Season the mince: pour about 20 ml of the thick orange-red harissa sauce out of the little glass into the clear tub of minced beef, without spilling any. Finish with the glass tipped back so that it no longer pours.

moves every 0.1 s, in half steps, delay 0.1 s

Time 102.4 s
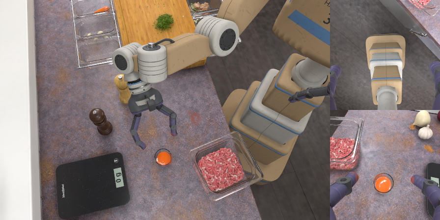C566 R499672303528566431408498461078t500452646i500547647e539635363 L599644308500600499416501554126t500575646i500426647e659560314

done
